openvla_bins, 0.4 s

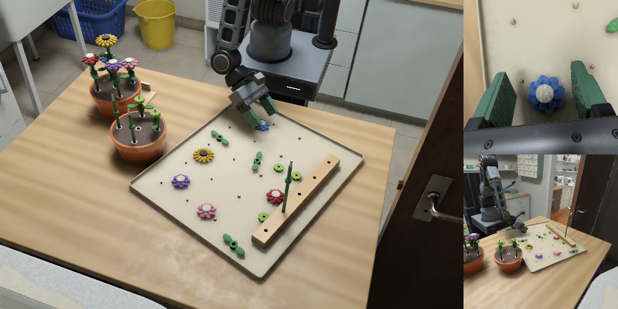R 90 -108 1303, 56 82 9, -68 52 -52, 62. Base. Camera 898, 2 -70 -71

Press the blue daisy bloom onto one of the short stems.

128 137 137 128 128 128 167 128 128 128
